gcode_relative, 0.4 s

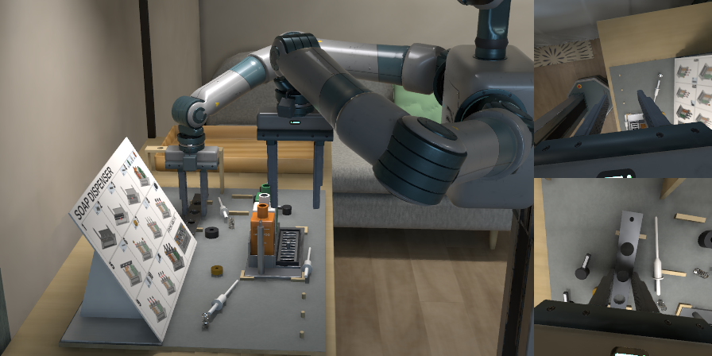R 715 -192 871, 0 0 -100, -100 1 0, 37. L 443 332 1126, 0 0 -100, 100 0 0, 63. Base. Camera 406 1586 1661, 6 -93 -37, -100 -7 -1

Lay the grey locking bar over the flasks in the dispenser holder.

T1 G91 G1 X-14.8 Y14.2 Z55.8 A0.0 B0.0 C0.0 S0.0
